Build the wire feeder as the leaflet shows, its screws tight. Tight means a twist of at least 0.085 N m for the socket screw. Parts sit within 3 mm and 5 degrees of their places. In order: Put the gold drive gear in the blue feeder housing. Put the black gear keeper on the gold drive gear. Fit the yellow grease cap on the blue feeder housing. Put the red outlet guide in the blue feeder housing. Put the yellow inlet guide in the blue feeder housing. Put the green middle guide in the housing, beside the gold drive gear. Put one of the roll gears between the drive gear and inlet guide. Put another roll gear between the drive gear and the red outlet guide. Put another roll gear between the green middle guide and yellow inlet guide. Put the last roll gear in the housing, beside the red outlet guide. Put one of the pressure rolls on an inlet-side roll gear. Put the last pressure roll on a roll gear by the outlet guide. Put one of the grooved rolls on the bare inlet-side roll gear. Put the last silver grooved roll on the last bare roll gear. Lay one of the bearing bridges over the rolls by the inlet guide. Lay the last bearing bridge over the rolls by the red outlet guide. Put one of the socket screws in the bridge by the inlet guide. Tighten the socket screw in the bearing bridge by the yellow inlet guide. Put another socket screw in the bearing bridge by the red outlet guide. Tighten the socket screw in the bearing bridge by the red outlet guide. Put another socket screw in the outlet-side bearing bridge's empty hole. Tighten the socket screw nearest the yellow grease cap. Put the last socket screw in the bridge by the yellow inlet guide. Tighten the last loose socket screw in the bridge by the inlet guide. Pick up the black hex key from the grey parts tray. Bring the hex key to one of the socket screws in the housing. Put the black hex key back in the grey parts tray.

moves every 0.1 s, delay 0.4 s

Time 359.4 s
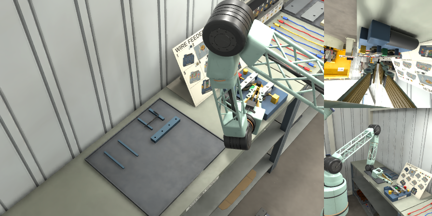C549 R596798525539523589409498540008e542661458

R500501500
hold
hold
R500502500
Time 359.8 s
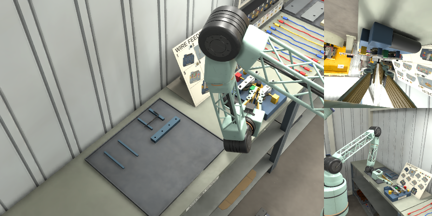C549 R596800525540521589409500541008e540667459

R500504500
R500505500
R500504500
R500504500
R500504500
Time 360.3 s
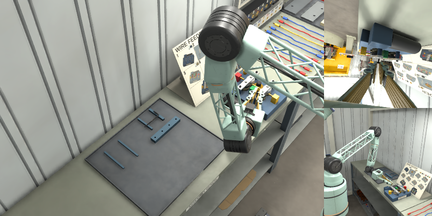C549 R596801525539521589409500541008e540667459

R500505500
R500504500
R500503500
hold
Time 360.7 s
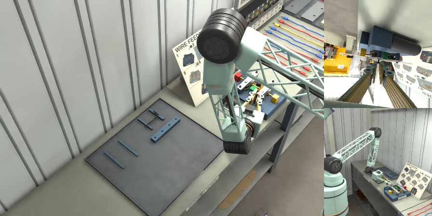C549 R596803525540521589409500541008e539669460

hold
R500501500499500500510
R501501500499500500509
hold
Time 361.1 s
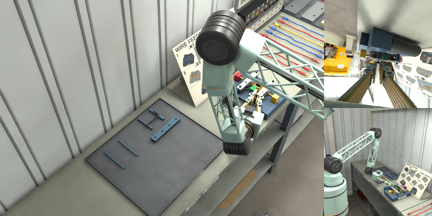C549 R596804525539521590408500540008e538671460

R500500500
hold
hold
hold
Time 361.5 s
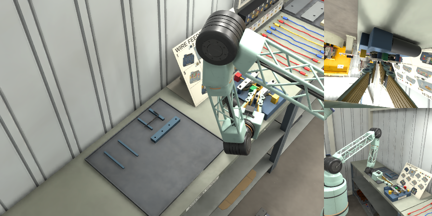C549 R596804525539521589408500540018e538671460

hold
R500489500
R500479500
R501477500
R501482501499500501500
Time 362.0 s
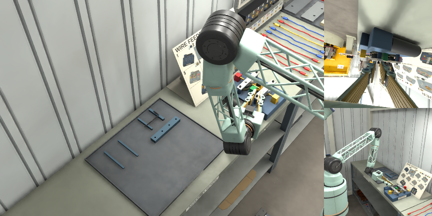C549 R596804525539521589409500540018e538671460

R500490502493501504500
R500497501485501507500
R501500501481500508500
R500500500480500509500
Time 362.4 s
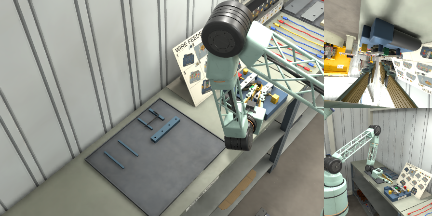C549 R596796525539522589408500540018e542663459

R500501501479500510500
R501500500478500511500
R501500501477500511500
R501500501475500512500
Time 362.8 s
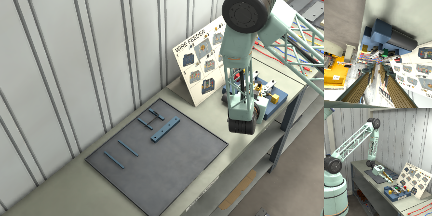C549 R596795525537543582409500541018e554643460

R501501501473500513500
R501500500475500512500
R499499501479500511500
R499500501483499509500
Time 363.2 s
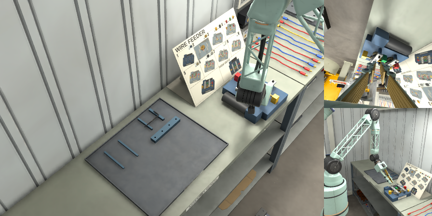C549 R597795526529571564409500541018e577620465

R500500502486499508500
R500500501488500506500
R500500501490500505500
R500501500491500505500
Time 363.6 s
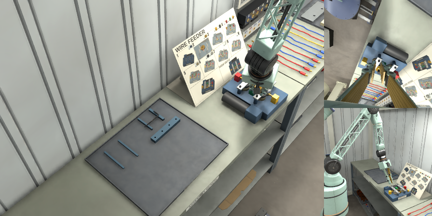C549 R597795526518591538409501541018e602605471

R500501500492500504500
R501501501493500504500
R500502500493500504500
R501501500492500504500
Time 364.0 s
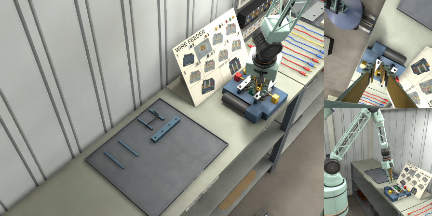C549 R597795526511597523409501540018e613602475

R500501500492500504500
R500501500492497504500
R500501500492492503500
R501501502494483502500
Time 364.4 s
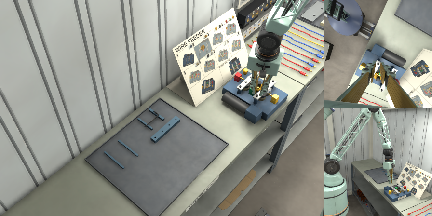C549 R597795526506599513409500541018e618602479

R501501503497472501500
R501501503499465501500
R502501503499463501500
R502503503500470500500
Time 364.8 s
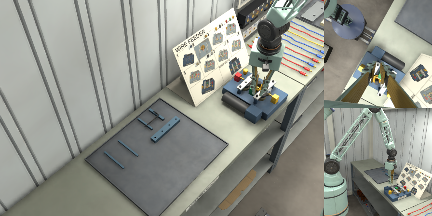C549 R597795527501600502405501532018e622603484

R501506503500480500500
R500511501500489500500
R501516501500496500500
R500514500
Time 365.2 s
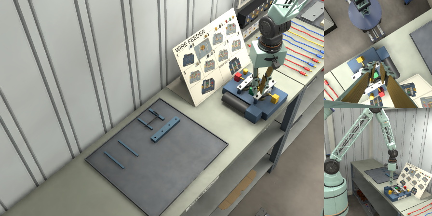C549 R597796528500600500402500482018e624604486

R500508500501500500482
hold
hold
hold
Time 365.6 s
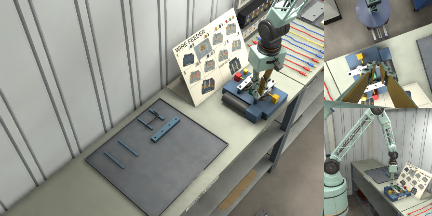C549 R598801528500600499405500468018e622607490

hold
hold
hold
hold
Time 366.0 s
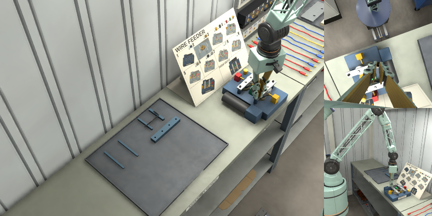C549 R597803528500600500405500468009e621608491

R500500500500517500500
R500500500500534500500
R500500500500540500500
R500500500500539500500
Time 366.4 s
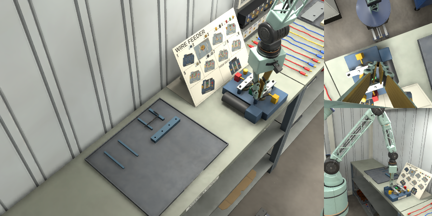C549 R597803528500600500405500468008e621608491

R500500500500539500500
R500500500500539500500
R500500500500540501500
R500500500500540500500
